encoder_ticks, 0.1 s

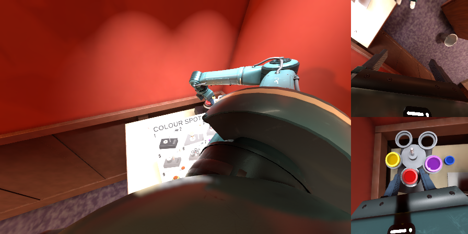R joints 83 91 -103 95 -124 88 121, 303 -651 150, -21 -55 -81, -94 35 1, 51. L joints 128 34 -94 86 -59 109 -124, 435 165 490, 0 0 -100, 0 100 0, 110. Torso joints 502. Base. Head -50 44. Camera 82 -63 583, 46 -55 -70, -77 -64 0
2995,3081,874,3127,642,3050,3422,51,3502,2437,980,3022,1374,3290,633,110,502,0,0,2048,1480,2551

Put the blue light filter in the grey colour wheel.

3012,3095,902,3170,638,3084,3400,51,3502,2438,980,3023,1374,3290,633,110,502,0,0,2048,1480,2551
